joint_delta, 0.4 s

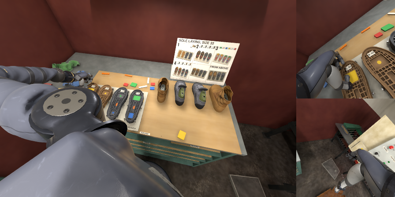R joints 71 91 -46 127 73 -91 57, 421 -422 364, 0 0 -100, 91 -42 0, 96, tips 15 -12 123, 21 106 124, 4 106 125, -13 107 122, -28 104 102. L joints 78 124 -120 90 137 -13 -39, 192 712 83, 10 -4 -99, -84 -54 -6, 23, tips 16 -20 106, 17 -73 107, 6 -43 74, -10 -41 66, -22 -39 59. Torso joints 799. Base. Head 45 53. Camera 101 51 641, 42 42 -80, 70 -71 0

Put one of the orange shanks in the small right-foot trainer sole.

R500504500501502503499500t500500500 L296349652451470556654496t500498500i500503500m500500500r500500500l501500500 B500500500
